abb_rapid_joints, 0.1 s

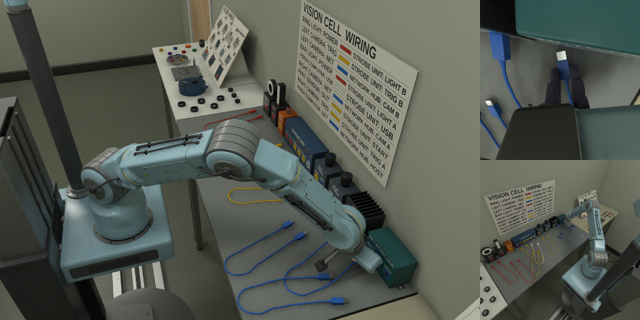R joints 44 58 20 84 7 28 -75, 644 -288 23, 43 16 -89, 35 -94 0, 14. Torso joints 512. Base. Camera 164 -847 863, 22 76 -61, 96 -29 -1
MoveAbsJ [44.2,57.6,19.7,84.4,6.7,28.2,-75.5], vmax, fine, tool0;
g_MoveTo 13.6;
Set_torso [512.3];
Set_base [0.0,0.0,0.0];

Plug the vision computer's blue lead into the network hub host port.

MoveAbsJ [44.6,56.5,19.2,84.8,7.1,28.5,-74.5], vmax, fine, tool0;
g_MoveTo 0.1;
